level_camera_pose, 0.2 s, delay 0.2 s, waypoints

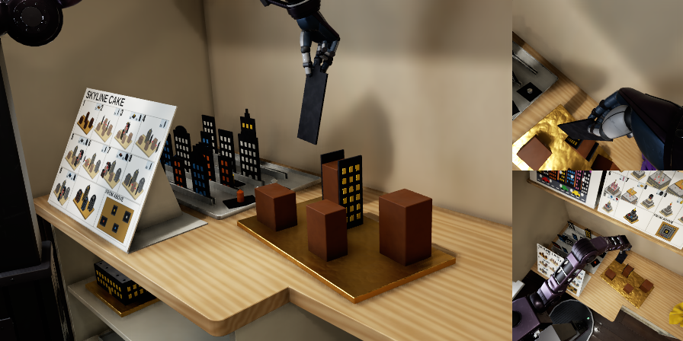R 98 180 1161, -20 96 -21, 78 28 55, 1, tips 12 32 105, 21 46 106, 5 46 105, -8 35 49, -18 35 45. Base. Camera 486, -2 31 95, 100 8 0
R525545540480596479578528555001t500500500i500500500m500500500r500500500l500500500 B500500500

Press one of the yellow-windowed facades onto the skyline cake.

R524544541481596478578528556001t500507498i499498498m500496498r500499501 B466486445
